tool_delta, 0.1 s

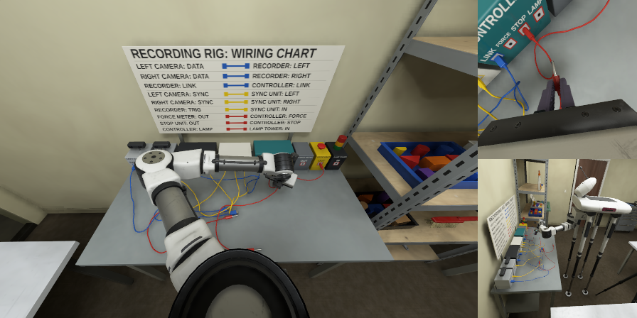R 181 574 415, 20 91 36, 87 0 -49, 12. Base. Head 0 46. Camera 675, 0 72 70, 100 0 0

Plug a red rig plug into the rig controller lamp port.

R535512525511500475488 B500500500 E501500
